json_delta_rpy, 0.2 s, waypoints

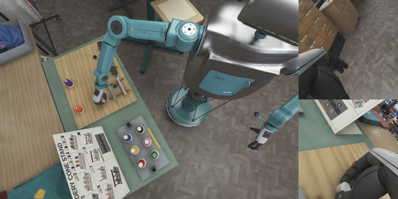R 334 -661 26, 0 0 -100, 94 -33 0, 18, tips 15 27 125, 21 60 126, 4 61 126. L 294 325 -14, 0 0 -100, -100 0 0, 96, tips 15 12 123, 21 -106 124, 4 -106 125. Base. Camera 510 -258 928, -29 -11 -95, -28 96 -3

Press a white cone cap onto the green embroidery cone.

{"right": {"position": {"x": 0.8, "y": 1.8, "z": 21.2}, "grip": 0.01, "thumb": {"thumb_x": 1.5, "thumb_y": 15.3, "thumb_z": -4.0}, "index": {"index_x": -1.0, "index_y": -10.0, "index_z": -3.5}, "middle": {"middle_x": 0.0, "middle_y": -2.8, "middle_z": -2.1}}, "left": {"position": {"x": 0.0, "y": -0.1, "z": 0.1}}}
